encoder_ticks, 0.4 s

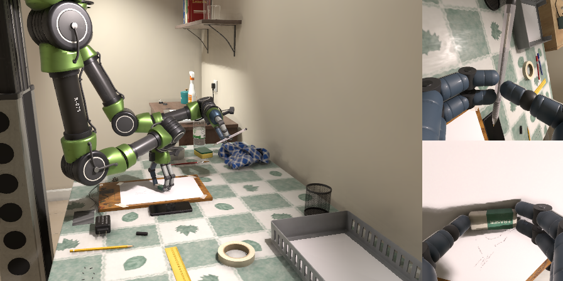R joints -35 -1 104 -140 98 -78, 354 54 32, -1 -1 -100, 51 -86 0, 51, tips 0 -34 146, 12 34 147, -12 34 146. L joints 1 18 86 89 -93 79, 609 18 200, 25 -75 -61, -34 -66 67, 1, tips 0 16 129, 12 -2 130, -12 -2 130. Torso joints 597. Camera 201 -1233 552, 25 93 -26, 97 -26 0
1651,2041,3231,456,3159,1164,51,0,-34,146,12,34,147,-12,34,146,2062,2256,3022,3055,986,2946,1,0,16,129,12,-2,130,-12,-2,130,597

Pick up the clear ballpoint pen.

1649,2040,3225,458,3150,1160,36,0,-28,145,12,29,146,-12,29,146,2058,2280,2987,3067,978,2918,0,0,14,127,12,-1,129,-12,-1,129,597
